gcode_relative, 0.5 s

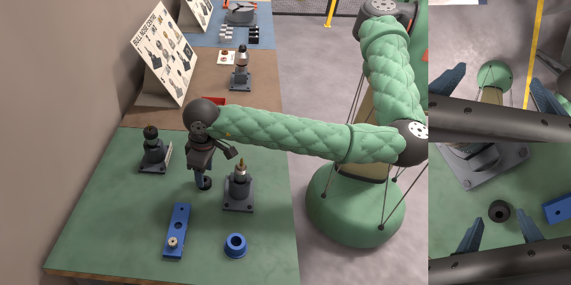R 761 -636 49, 0 0 -100, 100 2 0, 56. L 636 77 278, 0 0 -100, 0 -100 0, 110. Camera 1250 -420 677, -68 -26 -69, -35 94 -1

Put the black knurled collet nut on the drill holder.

T1 G91 G1 X-0.6 Y-0.1 Z-24.4 A0.0 B0.0 C0.0 S53.3
